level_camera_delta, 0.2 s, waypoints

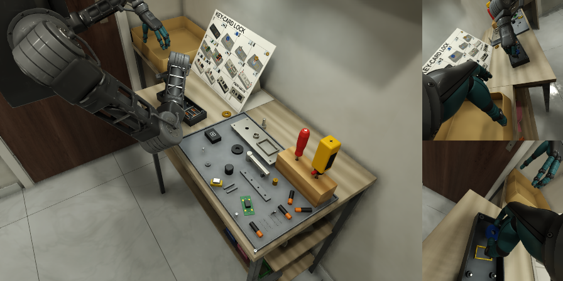R -175 741 1025, 2 100 0, -43 2 90, 19, tips 16 23 107, 17 69 108, 6 45 63, -10 43 56. L -263 630 1256, 1 100 -1, -84 1 55, 96, tips 15 12 123, 21 -106 124, 4 -106 125, -13 -107 122. Base. Camera 783, 0 71 71, 100 1 0

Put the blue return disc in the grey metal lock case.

R500502500500500501485t500513495i502487494m500500500r500500500 L500500500 B500500500
